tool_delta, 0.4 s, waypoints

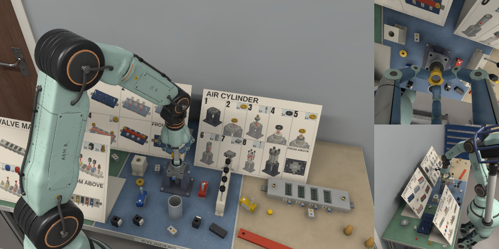R -37 815 751, 1 100 6, 89 2 -45, 26, tips 0 -22 132, 17 10 132, -18 11 132. Base. Camera 979, 0 67 74, 100 0 0

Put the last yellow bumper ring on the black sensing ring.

R501500504500500500485t500504498i495497497m506497496 B500500500
